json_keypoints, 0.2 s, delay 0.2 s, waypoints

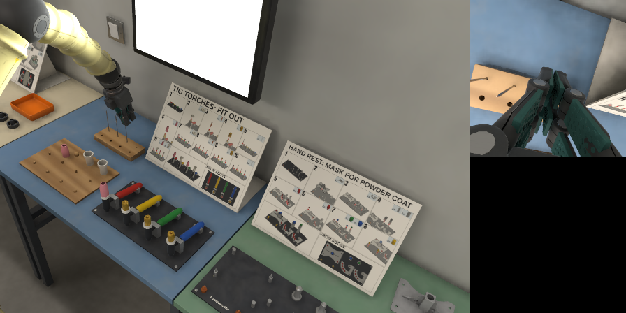R 858 -43 121, 28 -3 -96, 0 -100 4, 2. Base. Camera 21 -1010 1026, 66 39 -64, 57 -81 10
{"arm": {"points": [824.3, -38.9, 236.2, 858.4, -32.3, 120.8, 858.3, -53.9, 121.6]}, "base": [0.0, 0.0, 0.000]}

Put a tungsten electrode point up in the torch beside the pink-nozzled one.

{"arm": {"points": [824.1, -38.9, 261.1, 858.4, -33.1, 145.8, 858.3, -53.1, 146.6]}, "base": [0.0, 0.1, 0.000]}
